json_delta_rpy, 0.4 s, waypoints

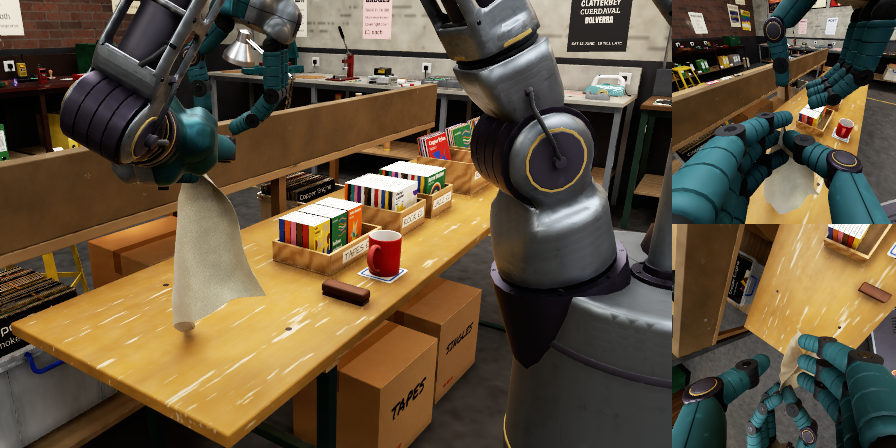R 399 596 432, 12 34 -93, -27 -89 -37, 46, tips 0 -39 232, 37 35 235, 0 36 235, -37 35 234. L 293 655 376, 93 -19 -31, -20 -98 0, 0, tips 0 11 231, 37 1 232, 0 -15 237, -37 -3 232. Camera -665 612 580, 92 -19 -33, -20 -98 1

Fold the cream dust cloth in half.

{"right": {"position": {"x": 20.7, "y": -27.3, "z": -1.7}, "rotation": {"roll": 4.4, "pitch": -6.8, "yaw": 13.8}, "thumb": {"thumb_x": 0.0, "thumb_y": -0.2, "thumb_z": -0.1}, "index": {"index_x": 0.0, "index_y": 0.1, "index_z": -0.1}, "middle": {"middle_x": 0.0, "middle_y": 0.1, "middle_z": -0.1}, "ring": {"ring_x": 0.0, "ring_y": 0.2, "ring_z": -0.1}}, "left": {"position": {"x": -2.2, "y": 4.2, "z": 13.6}, "rotation": {"roll": 3.8, "pitch": 7.3, "yaw": -4.1}, "thumb": {"thumb_x": 0.0, "thumb_y": -10.9, "thumb_z": -5.1}, "index": {"index_x": 0.0, "index_y": 0.4, "index_z": -0.2}, "middle": {"middle_x": 0.0, "middle_y": 14.0, "middle_z": -5.1}, "ring": {"ring_x": 0.0, "ring_y": 0.6, "ring_z": -0.3}}}
